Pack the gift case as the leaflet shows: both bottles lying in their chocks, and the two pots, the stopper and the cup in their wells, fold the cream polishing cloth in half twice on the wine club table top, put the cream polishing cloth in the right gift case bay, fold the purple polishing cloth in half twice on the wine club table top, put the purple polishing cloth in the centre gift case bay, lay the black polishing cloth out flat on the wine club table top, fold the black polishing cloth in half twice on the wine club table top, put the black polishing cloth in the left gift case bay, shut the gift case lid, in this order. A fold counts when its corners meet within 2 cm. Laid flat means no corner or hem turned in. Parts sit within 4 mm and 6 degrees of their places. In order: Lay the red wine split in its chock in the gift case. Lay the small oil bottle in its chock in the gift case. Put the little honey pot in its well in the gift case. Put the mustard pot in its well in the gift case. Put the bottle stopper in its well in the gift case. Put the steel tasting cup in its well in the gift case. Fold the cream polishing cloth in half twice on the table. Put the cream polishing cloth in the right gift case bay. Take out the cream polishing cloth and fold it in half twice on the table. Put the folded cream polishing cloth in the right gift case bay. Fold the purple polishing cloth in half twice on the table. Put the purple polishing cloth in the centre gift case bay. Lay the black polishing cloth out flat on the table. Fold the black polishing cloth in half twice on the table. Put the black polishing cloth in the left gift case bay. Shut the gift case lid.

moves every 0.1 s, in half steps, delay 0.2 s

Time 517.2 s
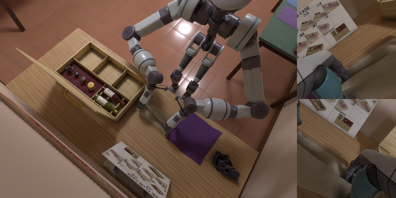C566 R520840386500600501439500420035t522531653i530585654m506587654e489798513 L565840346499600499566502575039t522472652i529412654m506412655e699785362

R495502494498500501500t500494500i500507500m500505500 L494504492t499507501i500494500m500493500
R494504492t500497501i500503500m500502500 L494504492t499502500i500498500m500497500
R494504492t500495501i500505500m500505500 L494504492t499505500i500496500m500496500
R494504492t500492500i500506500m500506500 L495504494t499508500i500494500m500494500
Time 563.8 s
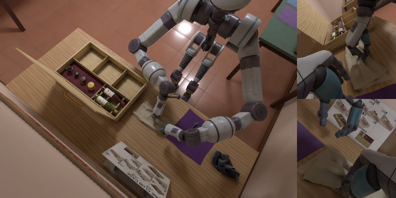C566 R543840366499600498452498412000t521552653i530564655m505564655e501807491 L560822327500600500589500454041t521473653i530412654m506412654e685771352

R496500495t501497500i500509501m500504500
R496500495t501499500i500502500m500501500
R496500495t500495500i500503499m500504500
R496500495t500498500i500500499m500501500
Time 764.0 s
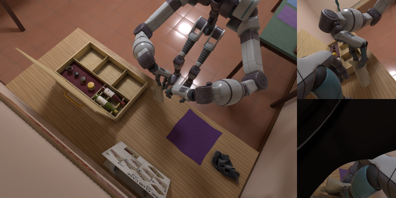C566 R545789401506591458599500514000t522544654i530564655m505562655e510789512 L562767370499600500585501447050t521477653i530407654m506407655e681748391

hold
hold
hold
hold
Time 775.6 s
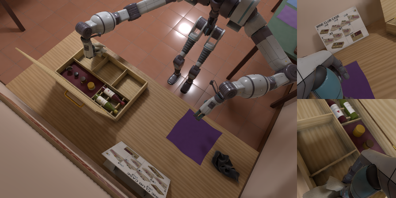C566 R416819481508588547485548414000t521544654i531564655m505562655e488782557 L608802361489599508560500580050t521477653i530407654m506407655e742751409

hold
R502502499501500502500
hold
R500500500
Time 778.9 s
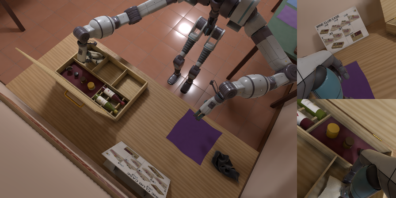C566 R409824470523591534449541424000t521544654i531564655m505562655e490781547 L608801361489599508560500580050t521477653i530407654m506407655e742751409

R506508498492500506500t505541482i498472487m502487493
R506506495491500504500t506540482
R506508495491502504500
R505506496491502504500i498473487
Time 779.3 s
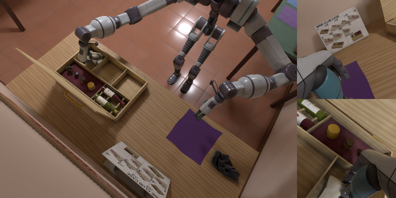C566 R410825469520593530448536423000t521545654i530563655m507562655e491783550 L608801361489599508560500580050t521477653i530407654m506407655e742751409

R506500501492500506500t503527489i499488495m499497496
R505492506494500505500t501501497i500509500m499514500
R504492505495500504500t500482499i500525499m499531502
Rt500477500i499525500m500526501
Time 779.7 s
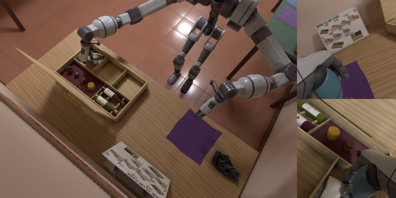C566 R411825469517595525447530421000t521546654i530564655m506563654e492788554 L608802361489599508560500580050t521477653i530407654m506407655e742751409

Rt500478501i500522499m500518499
R500502500t500491500i500509500m500504498
Rt500499500i500502499
hold
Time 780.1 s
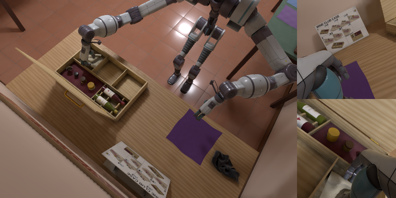C566 R411825469516596523446528420045t521525653i530590655m506591655e492789556 L608801361489599508560500580050t521477653i530407654m506407655e742751409

Ri500499500
hold
hold
hold
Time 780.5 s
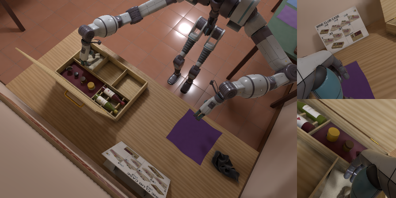C566 R411825469516596523446528420045t522525653i530591654m506591654e492789556 L608801361489599508560500580050t521477653i530407654m506407655e742751409

hold
R501496502501492504500
R502492503502484509500
R505486506499478513500
R504482509501474514500
R504480509500470517500
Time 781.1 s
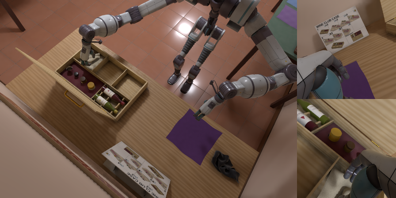C566 R411824470510596525451526417045t522525653i530591654m506591654e492789557 L608801361489599508560500580050t521477653i530407654m506407655e742751409

R504482509500470517500
R503486510502470516500
R504486509501470514500
R504490509498468514500
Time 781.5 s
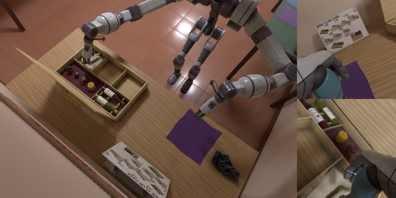C566 R411820472493596525466521408045t522525653i530591654m506591654e492790564 L608802361489599508560500580050t521477653i530407654m506407655e742751409

R503494510494468512500
R501496512492468509500
R501500512492468509500
R503500510492468509500
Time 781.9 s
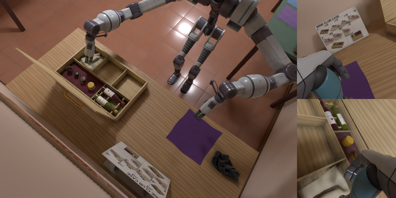C566 R411818473478595520486517402045t522525653i530591654m506591654e492791570 L608801361489599508560500580050t521477653i530407654m506407655e742751409

R504502512493468508500
R501500512492468509500
R501502512492468509500
R503502510492468509500
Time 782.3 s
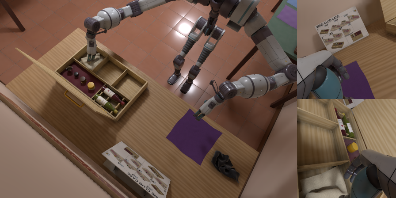C566 R412818475468594508508511401045t522525653i530591654m506591654e493791577 L608801361489599508560500580050t521477653i530407654m506407655e742751409

R503502510493468508500
R501504512493468508500
R501506512494468505500
R499510513496468501500
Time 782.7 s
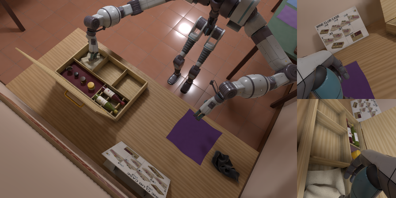C566 R412818477462592495530507405045t522525653i530591654m506591654e493792582 L608801361489599508560500580050t521477653i530407654m506407655e742751409

R498510511498466497500
R497512510498466494500
R499514508498466494500
R499512508498466494500
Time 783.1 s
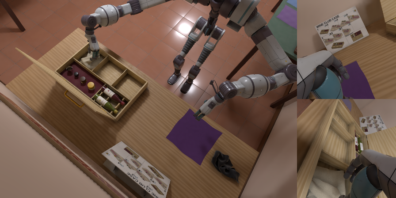C566 R412820479464592483552504415045t522525653i530591654m506591654e493791583 L608801361489599508560500580050t521477653i530407654m506407655e742751409

R500510510498468494500
R500508507499474496500
R501508504500482497500
hold
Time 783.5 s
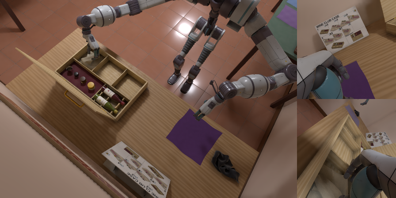C566 R412822480473592473571500429045t522525653i530591654m506591654e491788578 L608801361489599508560500580050t521477653i530407654m506407655e742751409

hold
hold
R504504502502502499500t500501500i500499500m500499500
R507508502500504497500t500504500i500498500
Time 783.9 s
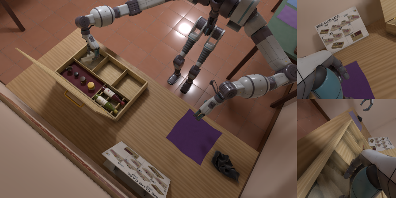C566 R412823480475593472574500433045t522525653i530591654m506591654e490787576 L608801361489599508560500580050t521477653i530407654m506407655e742751409

R511512505499506496500t501515497i500491498m500495499
R515514507499508496500t500502500i500498500m500498500
R516518508501510494500t500502500i500497500m500496500
R514516505501508494500t499499501i500497501m500495500
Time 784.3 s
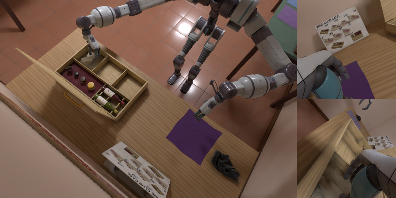C566 R414825481476593473572498431033t522533652i530585654m506588654e491788577 L608801361489599508560500580050t521477653i530407654m506407655e742751409

R514514505501508494500i500497501m500492501
R515514504499508496500t500503500i500496500m500496500
R512512503500506497500t500503500i500495500m500496500
R507510502500504497500i500494500m500496500
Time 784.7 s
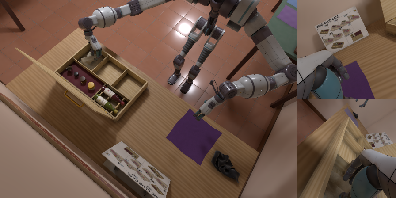C566 R417828482478594475568496426029t521533653i530583655m506582655e493791580 L608801361489599508560500580050t521477653i530407654m506407655e742751409

R504504502t500503500m500496500
R503502500t500503500
Rt500503500
Rt500503499i500497499m500498499
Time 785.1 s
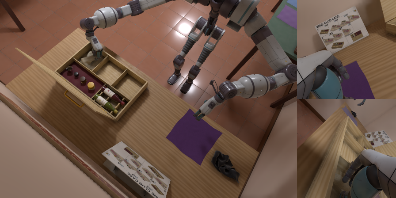C566 R419830483479595476566495425021t522536653i530577655m506578654e494793582 L608801361489599508560500580050t521477653i530407654m506407655e742751409

Rt501509498i500493498m500496499
Rt500501500i500501500m500500501
Rt500502500i500499500m501500500
Rt499496502i500504501m500502501
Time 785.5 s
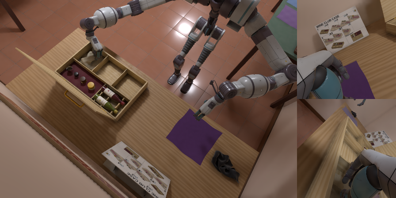C566 R419829483479595476566495425011t522542652i530573654m506575654e494793582 L608801361489599508560500580050t521477653i530407654m506407655e742751409

Rt499498501m500501500
R501504502
R500508503
R500510503499502498500
R500510503
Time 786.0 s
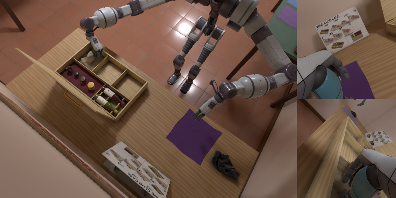C566 R419830483479595476566495425017t521539653i530576654m506577655e494793582 L608801361489599508560500580050t521477653i530407654m506407655e742751409

R501510502497500500500
R501510502
R501512502
R502514503499500498500
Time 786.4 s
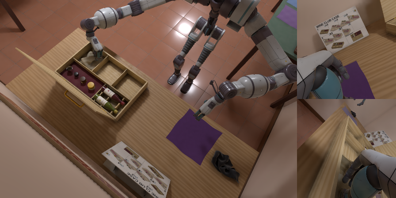C566 R419832483479594474565494424017t521539653i530576654m506577655e495794583 L608801361489599508560500580050t521477653i530407654m506407655e742751409

R502514503
R501512502
R501510502
hold
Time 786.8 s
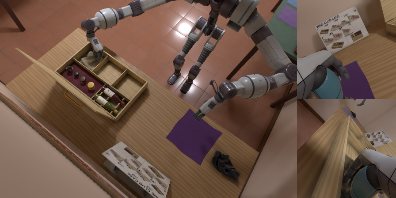C566 R419834484480594474565493425017t521539653i530576654m506577655e496795583 L608801361489599508560500580050t521477653i530407654m506407655e742751409

R500504500
hold
Rt501499500
Rt501498500
hold
R498502501t500498501
Rt500498501
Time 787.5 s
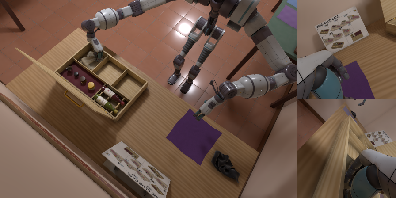C566 R419835484480594474565493425016t522540653i530576654m506577655e496796583 L608801361489599508560500580050t521477653i530407654m506407655e742751409

hold
R500504500
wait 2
R499500498
R499500498
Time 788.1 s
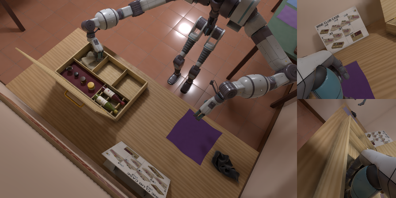C566 R419836484480594474565493424017t521539653i530576654m506577655e496796583 L608801361489599508560500580050t521477653i530407654m506407655e742751409

hold
R500502500
R500502500
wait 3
R500502500500502500500
R500502497502502503500
R502502499505502504500
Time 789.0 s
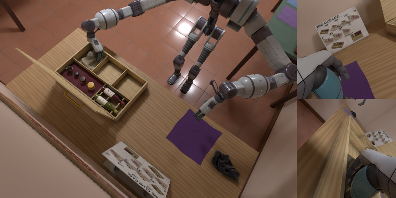C566 R419836484480594474565493425017t521539653i530576654m506577655e496796583 L608801361489599508560500580050t521477653i530407654m506407655e742751409

R502504499506502505500i500501500
R498504501t500497500i500503500m500503500
R496502501501498502500t500499500i500501500m500501500
R492502503t500495499i500504500m500504500
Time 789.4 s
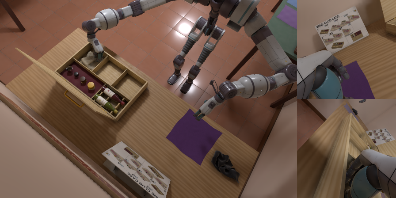C566 R419836484477595477564497423018t521539653i530576654m506577655e496796584 L608801361489599508560500580050t521477653i530407654m506407655e742751409

R492502503500496500500t501497499i500502500m500501500
R494502505t501494500i500506500m500504500
R495502506500496500500m500502500
R495502506t500496500i500507500m500505500
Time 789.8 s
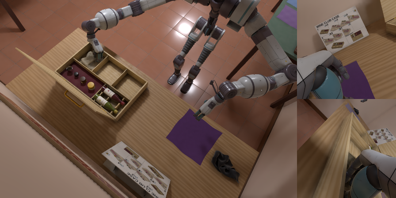C566 R418837485477594477565498424024t521536653i530580654m506580654e496795583 L608801361489599508560500580050t521477653i530407654m506407655e742751409

R494502505500496500500t500499500i500504500m500502500
R494502502500496500500t500497500i500507500m500505500
R495500504500496500500t500499500i500504500m500502500
R495500504500496500500t500495500i500507500m500505500
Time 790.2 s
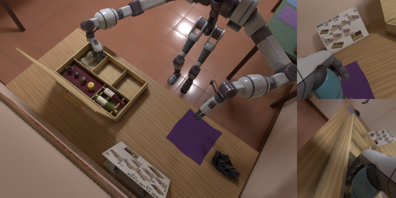C566 R417837486477594476567498426033t522531653i530586654m506584655e495794583 L608801361489599508560500580050t521477653i530407654m506407655e742751409

R494500505500496500500t500498500i500504500m500502500
R495502504t500495500i500506500m500505500
R495502504500498500500t500498501i500502501m500502500
R494502505t500494500i500501500m500505500
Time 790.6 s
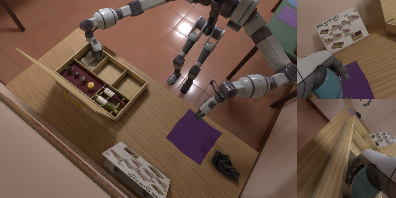C566 R416837486478594475569497428042t521528653i530593654m506588655e494793581 L608801361489599508560500580050t521477653i530407654m506407655e742751409

R494500505t500498500i500498500m500502500
R494500505t500495500i500501500m500505500
R494500505500498500500t500499500i501500500m500501500
R495500504t500495500i500504500m500504500
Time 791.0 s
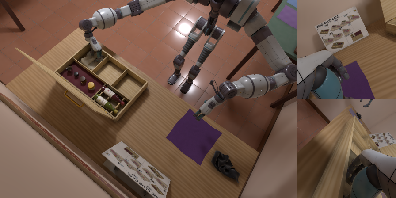C566 R415837487479594475570497429049t521524653i530595655m506592655e494793581 L608801361489599508560500580050t521477653i530407654m506407655e742751409

R495502504t500499500i500501500m500501500
R495502504t500496500i500504500m500504500
R496500505501498502500t500499500i500502500m500501500
R496500505t500496500i500505500m500504500
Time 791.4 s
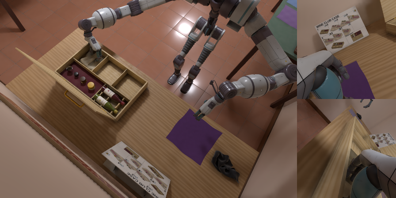C566 R414837488479594475571497429055t521521653i530597655m506596655e493792580 L608801361489599508560500580050t521477653i530407654m506407655e742751409

R495502504t500493500i500507500m500506500
R495502504t500490500i500511500m500509500
Rt500489500i500514499m500511500
Rt500491500i500513499m500509500
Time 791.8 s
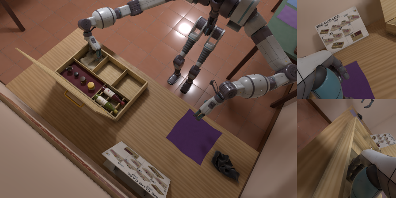C566 R413837489479594475571497430063t521517653i530602655m506600655e493792580 L608801361489599508560500580050t521477653i530407654m506407655e742751409

hold
Ri500499500
Ri500495501
Ri500494501
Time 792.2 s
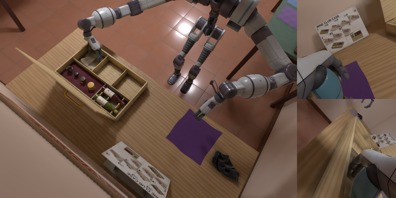C566 R413837489479594475571497430088t521506653i530617654m506611655e493791580 L608801361489599508560500580050t521477653i530407654m506407655e742751409

hold
hold
R500500500
R500496500i500499500
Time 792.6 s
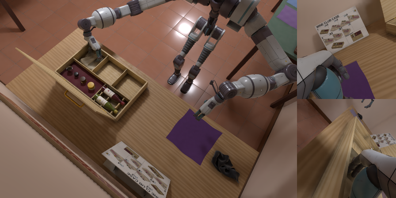C566 R413837489479594475571497430086t521505653i530612655m506611655e493791580 L608801361489599508560500580050t521477653i530407654m506407655e742751409

R499488498
R498476497
R495466494
R495464489
R491464482500498500500
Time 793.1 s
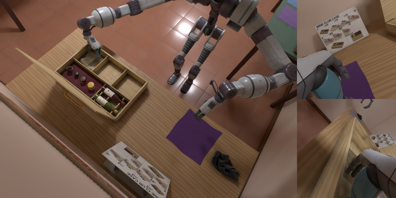C566 R413834489479594475571498430086t521505653i530611655m506611655e492791580 L608801361489599508560500580050t521477653i530407654m506407655e742751409

R491468477500496503500
R488470474
R490474473500498503500
R491472472498498504500
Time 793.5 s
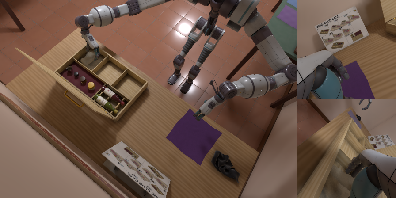C566 R411826485478594474573498431086t521505653i530611655m506611655e490787577 L608801361489599508560500580050t521477653i530407654m506407655e742751409

R491474472498498504500
R490472473498498504500
R491476477500498503500
R493482483500498503500
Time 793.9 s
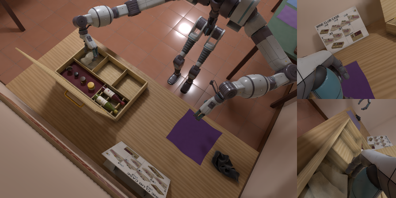C566 R409821479476593473573499432086t521505653i530611655m506611655e489785571 L608801361489599508560500580050t521477653i530407654m506407655e742751409

R496490488
hold
R500498500
hold
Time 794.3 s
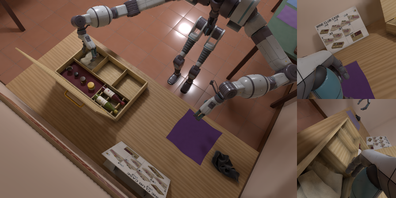C566 R407818476475593472574500433086t521505653i530611655m506611655e487782567 L608801361489599508560500580050t521477653i530407654m506407655e742751409

hold
hold
R504506502500502500500t501503500i500497500m500497500
R508510507500506497500t501507500i500496500m500498499
R513514511502510496500t501501500i500499500m500499500
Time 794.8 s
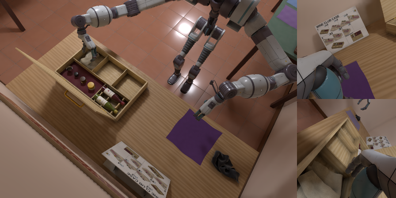C566 R407817476475593472574500433086t521505653i530611655m506611655e487782567 L608801361489599508560500580050t521477653i530407654m506407655e742751409

R514516512504512495500t500503500i500498500m500497500
R515520514504514495500t500504500i500495500m500494500
R515520514501514494500t500507500i500491500m500490500
R517520513501514494500t500509500i500489500m500489500
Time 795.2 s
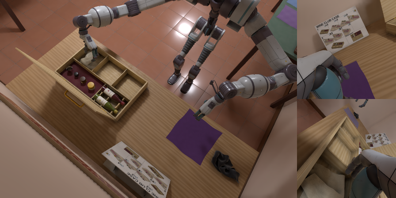C566 R410820478476594475570499429080t522508653i530608655m506609654e489785571 L608801361489599508560500580050t521477653i530407654m506407655e742751409

R515520511501514494500t500510500i500489500m500489500
R515520511504514495500t500510500i500489500m500489500
R515520514504514495500t500510500i500495500m500495500
R515520514504512495500t500509500i500495500m500495500
